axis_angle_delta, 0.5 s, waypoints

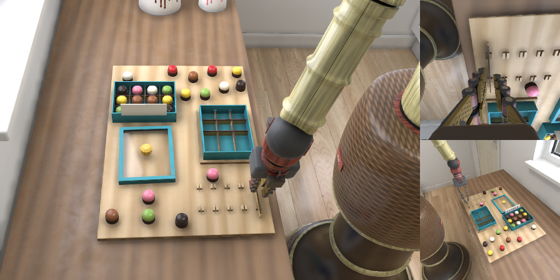R 418 132 850, 4 -31 -95, 99 11 0, 13. Base. Camera 572 798 1722, -3 -68 -74, -100 -4 7

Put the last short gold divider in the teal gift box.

position: 0.1 -0.8 -2.7; rotation: 0.77 -0.05 -0.64 0.1
base: 0.0 0.0 0.0
